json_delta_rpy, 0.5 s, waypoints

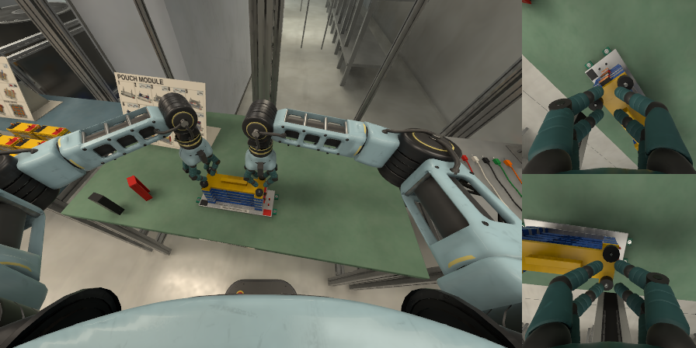R 434 1 165, 0 0 -100, -2 -100 0, 14, tips 18 -15 131, 19 15 131, -19 15 131, -19 -15 131. L 459 183 166, 0 -1 -100, 70 -71 0, 13, tips 18 15 131, 19 -15 131, -19 -15 131, -19 15 131. Base. Head 0 54. Camera 127 1 623, 58 0 -82, 0 -100 0

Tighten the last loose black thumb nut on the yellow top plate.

{"right": {"position": {"x": 13.2, "y": -2.3, "z": 0.5}, "rotation": {"roll": -0.1, "pitch": -0.1, "yaw": 68.5}, "grip": 0.12, "thumb": {"thumb_x": 0.0, "thumb_y": 0.1, "thumb_z": 0.6}, "index": {"index_x": 0.0, "index_y": -0.5, "index_z": -0.3}, "middle": {"middle_x": 0.0, "middle_y": -0.4, "middle_z": -0.1}, "ring": {"ring_x": 0.0, "ring_y": 0.4, "ring_z": 0.0}}, "left": {"position": {"x": -13.5, "y": 1.8, "z": -0.4}, "rotation": {"roll": 0.3, "pitch": 0.2, "yaw": 69.3}, "index": {"index_x": 0.0, "index_y": 0.7, "index_z": -0.3}, "middle": {"middle_x": 0.0, "middle_y": -0.1, "middle_z": 0.0}, "ring": {"ring_x": 0.0, "ring_y": -0.8, "ring_z": -0.1}}, "base": {"forward": 0.1, "left": 0.0, "turn_left": 0.0}}
